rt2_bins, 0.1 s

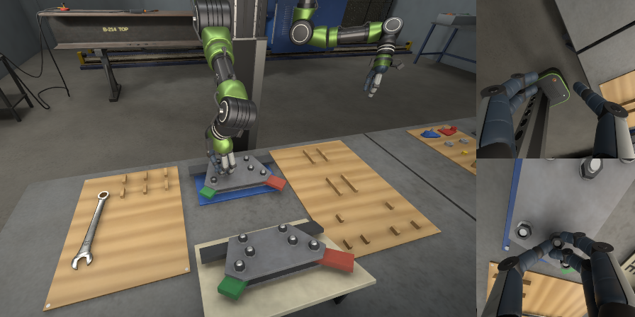R 568 -270 54, 4 1 -100, 89 46 4, 0, tips 0 -12 142, 12 15 145, -12 -4 138. L 349 451 165, -1 0 -100, 83 -56 0, 55, tips 0 37 146, 12 -35 146, -12 -36 146. Base. Camera 1085 -385 537, -73 24 -63, 29 96 4

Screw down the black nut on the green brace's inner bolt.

0 128 128 128 128 128 88 255 128 127 129 128 128 128 128 127 128 128 128 128 128 128 128 143 128 128 128 128 128 128 128 128 128 128 128 128
